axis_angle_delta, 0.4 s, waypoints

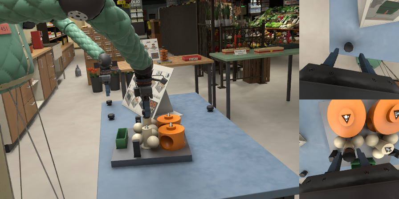R 677 55 956, 0 0 -100, 29 -96 0, 45. L 348 628 903, 0 -1 -100, 20 -98 0, 62. Base. Camera 870 -1137 1354, -14 95 -27, 99 12 -8

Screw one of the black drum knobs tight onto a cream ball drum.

right position: -0.1 0.1 0.0; rotation: -0.37 0.46 0.81 0.1; gripper: 3.1
left position: 0.0 0.0 0.0
base: 0.0 0.0 0.0
